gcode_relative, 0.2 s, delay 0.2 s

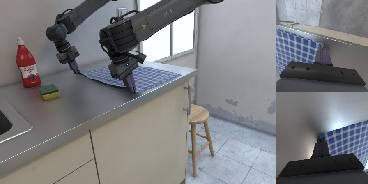R 465 -205 938, -25 -17 -95, -78 -54 30, 3. L 224 135 938, -24 -18 -96, 78 55 -30, 3. Base. Camera 303 820 1203, -14 -92 -38, -98 17 -7

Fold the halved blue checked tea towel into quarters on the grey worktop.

T1 G91 G1 X0.0 Y0.0 Z0.0 A0.0 B0.0 C0.0 S5.7
T2 G91 G1 X0.0 Y0.0 Z0.0 A0.0 B0.0 C0.0 S6.0
